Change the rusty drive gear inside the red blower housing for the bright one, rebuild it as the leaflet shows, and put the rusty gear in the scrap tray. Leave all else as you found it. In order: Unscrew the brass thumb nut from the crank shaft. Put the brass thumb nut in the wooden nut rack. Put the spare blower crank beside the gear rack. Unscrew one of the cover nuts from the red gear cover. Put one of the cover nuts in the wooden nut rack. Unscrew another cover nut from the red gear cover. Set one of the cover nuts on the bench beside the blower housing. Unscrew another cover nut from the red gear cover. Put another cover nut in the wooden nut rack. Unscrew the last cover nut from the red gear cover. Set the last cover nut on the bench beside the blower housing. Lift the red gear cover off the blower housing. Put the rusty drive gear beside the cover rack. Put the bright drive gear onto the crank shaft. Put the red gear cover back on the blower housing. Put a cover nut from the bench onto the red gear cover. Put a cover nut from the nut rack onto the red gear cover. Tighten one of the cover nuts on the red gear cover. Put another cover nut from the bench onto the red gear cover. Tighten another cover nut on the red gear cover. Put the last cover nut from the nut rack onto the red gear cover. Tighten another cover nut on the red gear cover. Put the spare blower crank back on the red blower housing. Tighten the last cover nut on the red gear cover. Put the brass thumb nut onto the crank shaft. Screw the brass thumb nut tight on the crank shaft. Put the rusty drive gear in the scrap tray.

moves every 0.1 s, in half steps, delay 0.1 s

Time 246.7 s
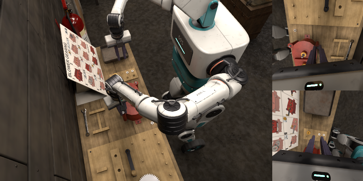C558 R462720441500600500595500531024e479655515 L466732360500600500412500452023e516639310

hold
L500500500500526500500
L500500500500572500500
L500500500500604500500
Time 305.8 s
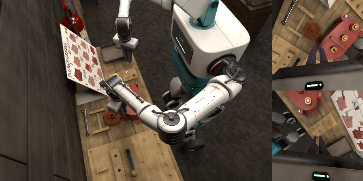C558 R472725440500600500410500544012e479657515 L466733359500600500556500583014e516649306

L497500504502618500500e500504500
L499500504502618500500
L499500506502618500500
L499500506502618500500e498504502
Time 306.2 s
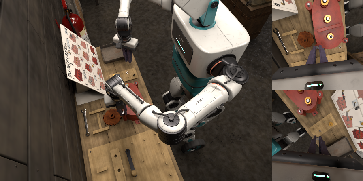C558 R472725440500600500410500544012e479658515 L466733359500600499600500509014e516650306

L501498504502618500500
L501498504502618500500
L501498504502616500500e503504496
L501498504502616500500
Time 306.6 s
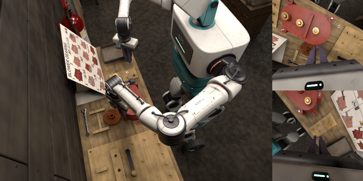C558 R472725440500600500410500544012e479657515 L466733359500600499569500428014e516652306

L501498504500618498500
L504498503500618498500e500502500
L504498503502618500500
L504498503500610500500
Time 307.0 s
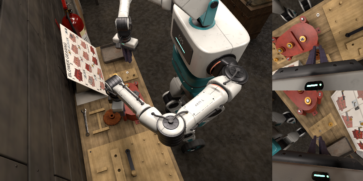C558 R472725440500600500410500544012e479657515 L466733359500600500488500401014e516652306

L502498500500568498500e500498500
L502498500500524498500
hold
hold
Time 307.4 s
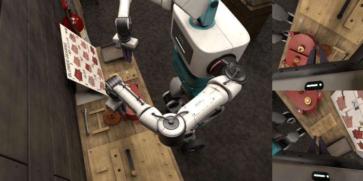C558 R472725440500600500410500544012e479657515 L466733360500600500440500420014e517653306

L502498500500500500515
L502498500500500500507
hold
hold
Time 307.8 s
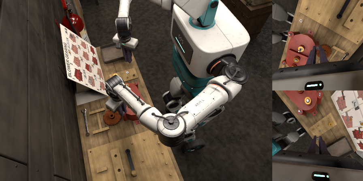C558 R472725440500600500410500544012e479657515 L466733360500600500439500421014e517653305

hold
hold
L500500500500490500500
L500500500500450500500
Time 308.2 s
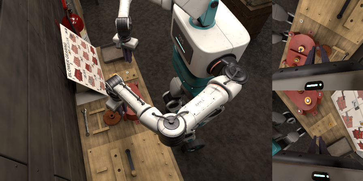C558 R472725440500600500410500544012e479657515 L466733360500600500440500420021e517652305

L500500500500408500500
L500500500500388500500e500492502
L500500500500384500500
L500500500500382500500
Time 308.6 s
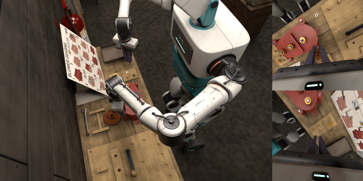C558 R472726440500600500410500544012e479657515 L466733360500600500504500400021e517652306

L500502500500382500500e500498500
L500502500500384500500
L500500500500384500500e500490502
L500500500500382500500
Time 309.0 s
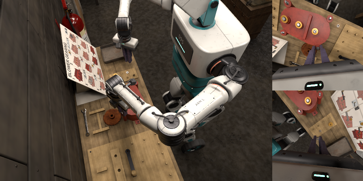C558 R472725440500600500410500544012e479657515 L466733360500600500580500440021e517652306

L500498500500382500500
L500500500500384500500e497494504
L500500498500384500500
L500500500500384500500e500492502
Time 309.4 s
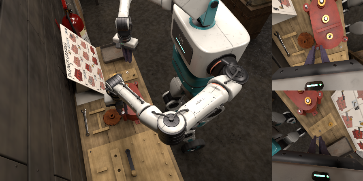C558 R472725440500600500410500544012e479657515 L466733360500600500597500524021e516650306

L500500500500384498500
L500500500500382500500e500492502
L500500500500382500500
L500500500500384500500e500492502
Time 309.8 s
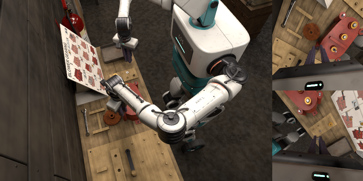C558 R472725440500600500410500544012e479657515 L466733360500600500542500591021e516649306

L500500500500384500500
L500500500500384500500e499488504
L500500500500382500500
L500498500500382500500
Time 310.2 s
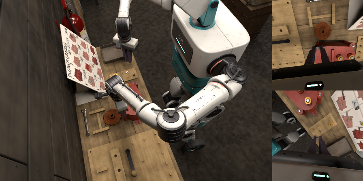C558 R472726440500600500410500544012e479657515 L466733360500600500457500590021e516647307

L500500500500384500500e499488504
L500500500500384500500
L500500502500384500500
L500500500500384500500e502490500
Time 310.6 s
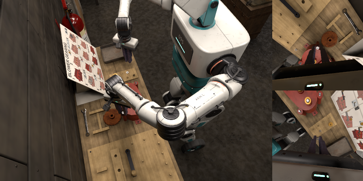C558 R472725440500600500410500544012e479657515 L466733360500600500403501523021e516645308

L500500500500390502500
L500500500500432502500
L500500500500476500500
hold
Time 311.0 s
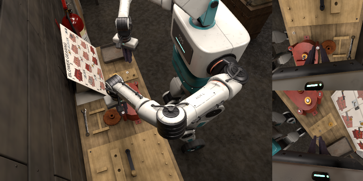C558 R472725440500600500410500544012e479657515 L466733360500600500408500461021e516643308

hold
L500500500502502500479
hold
L502500500500500500500
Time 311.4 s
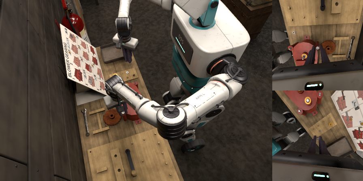C558 R472725440500600500410500544012e479657515 L466733360500600500408500461021e516643308

hold
hold
hold
L500500500500508500500
L500500502500550500500
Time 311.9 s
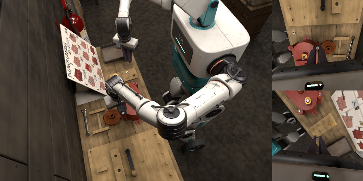C558 R472725440500600500410500544012e479657515 L466733360500600500408500461012e516643308

L500500502500594500500e500506498
L500500500500612500500
L500500500500616500500e500506498
L500500500500618500500
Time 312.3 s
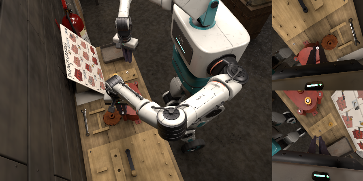C558 R472725440500600500410500544012e479657515 L466733360500600500402500518012e516645307

L500500502500618500500
L500500502500616500500e500506498
L500500502500616500500
L500500502500618500500
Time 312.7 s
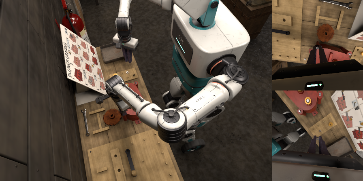C558 R472725440500600500410500544012e479657515 L466733360500600500452500588012e516646307

L500500502500618500500e500508498
L500500502500616500500
L500500502500616500500e500508498
L500500502500618500500
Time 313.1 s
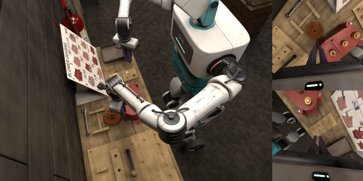C558 R472725440500600500410500544012e479657515 L466733359500600500538500593012e516648306

L500500502500618500500e498504502
L500500502502616500500
L499500504502616500500
L499500504500618500500e500502500
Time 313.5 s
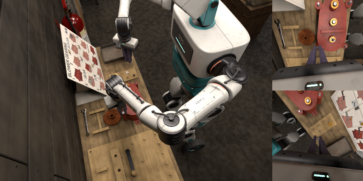C558 R472725440500600500410500544012e479657515 L466733359500600500596500529012e517650306

L499500504500618500500
L500500502500618500500
L502500502502618500500e503504496
L502500502502616500500
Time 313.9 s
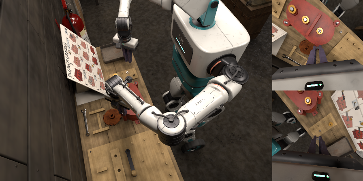C558 R472725440500600500410500544012e479657515 L466733359500600500583500444012e516651306

L502500502500616500500
L502500502500618500500e500502500
L502500502500618500500
L502500502500618498500
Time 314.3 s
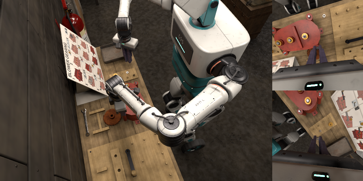C558 R472725440500600500410500544012e479657515 L466733359500600500509500400012e517652306

L502500502500608498500e500504500
L502500502500568500500
hold
hold
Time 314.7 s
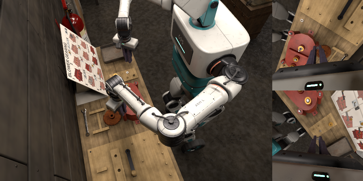C558 R472725440500600500410500544012e479658515 L466733360500600499440499420012e517653306

hold
L502500502502500498515
L502500502502500498509
hold
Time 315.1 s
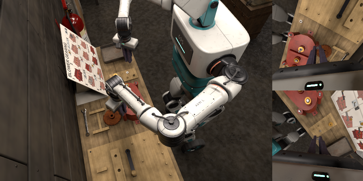C558 R472725440500600500410500544012e479658515 L466733360500600500438500421012e517653305

L502500502500498500500
L500500500
hold
L498500498500474500500
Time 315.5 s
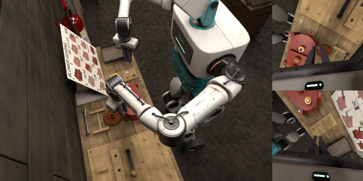C558 R472725440500600500410500544012e479658515 L466733360500600500439500421021e517653305

L500500498500426500500
L500500500500394500500e497494504
L500500500500384500500
L500500500500384500500
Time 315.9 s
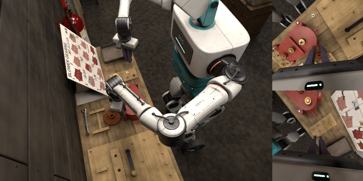C558 R472725440500600500410500544012e479657515 L466733360500600500492500400021e517653305

L500502500500384500500e497494504
L500500500500382500500
L500498500500382500500
L500500500500384500500e500494502
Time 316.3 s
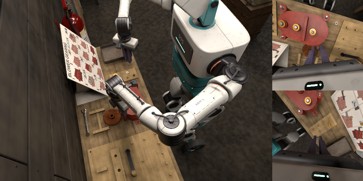C558 R472725440500600500410500544012e479657515 L466733360500600500573500431021e516651306

L500500500500384500500
L500500500500384500500e500492502
L500500500500382500500
L500500500500382500500
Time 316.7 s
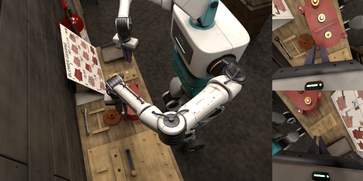C558 R472725440500600500410500544012e479658515 L466733360500600500599500512021e517650306

L500500500500384498500e500490502
L500500500500384498500
L500500500500384500500
L500502500500382500500e502494498
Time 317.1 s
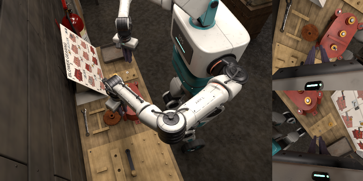C558 R472725440500600500410500544012e479657515 L466733360500600500553500585021e516649306

L500500500500382500500
L500498500500384500500e500492502
L500500500500384500500
L500500500500384500500e499488504
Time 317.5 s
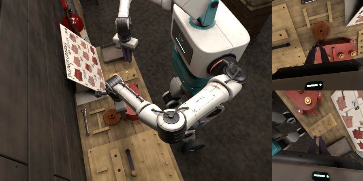C558 R472725440500600500410500544012e479657515 L466733360500600500468500595021e516648307

L500500500500384500500
L500498500500382500500
L500500500500382500500e502490500
L500500500500384500500
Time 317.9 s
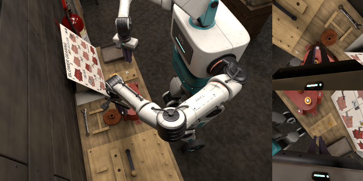C558 R472725440500600500410500544012e479657515 L466733360500600500406500535021e516646307

L500500502500384500500e499488504
L500500500500410500500
L500500498500456500500
hold
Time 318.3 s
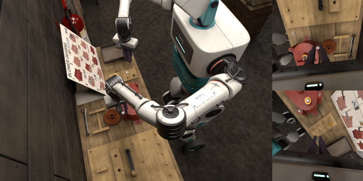C558 R472725440500600500410500544012e479657515 L466733360500600500407500464021e516644308

L500500500
hold
L500500502500500500479
hold
L500500500
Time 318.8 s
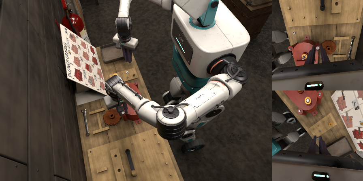C558 R472725440500600500410500544012e479657515 L466733360500600500408500462021e516644308

hold
hold
hold
L500500500500528500500
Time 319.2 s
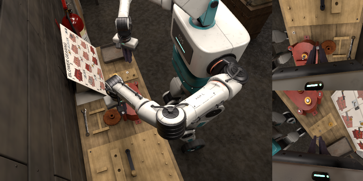C558 R472725440500600500410500544012e479657515 L466733360500600500408500462014e516644308

L500500500500574500500e503504496
L500500500502606500500
L500500500500616500500e503506494
L500500500500616500500
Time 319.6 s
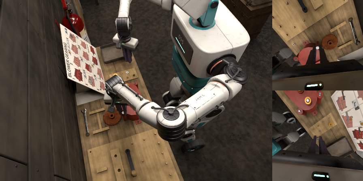C558 R472725440500600500410500544012e479658515 L466733360500600500402500520014e516645308

L498500500500616500500
L498500500500618500500e500508498
L498500500500618500500
L498500502500616500500e500506498
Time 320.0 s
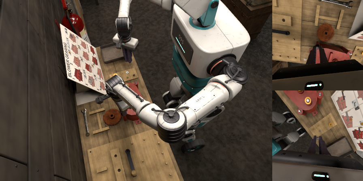C558 R472725440500600500410500544012e479657515 L466733360500600500454500589014e516647307

L498500502500616500500
L498500502502618500500e503504496
L497500504502618500500
L497500504500616502500
